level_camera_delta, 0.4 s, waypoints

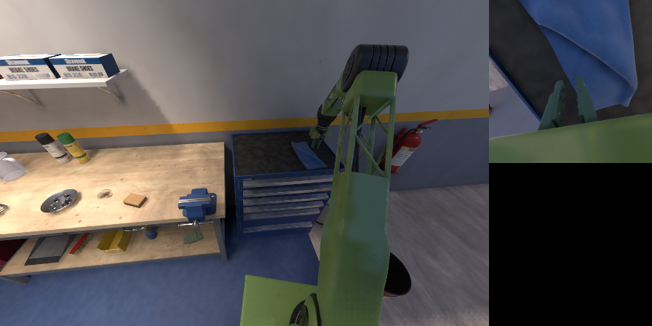R 465 647 871, 0 100 -1, -100 0 -3, 19. Base. Head 8 42. Camera 1652, 0 67 74, 100 0 0

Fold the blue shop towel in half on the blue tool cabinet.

R495504521501488500500 B500500500 E501500
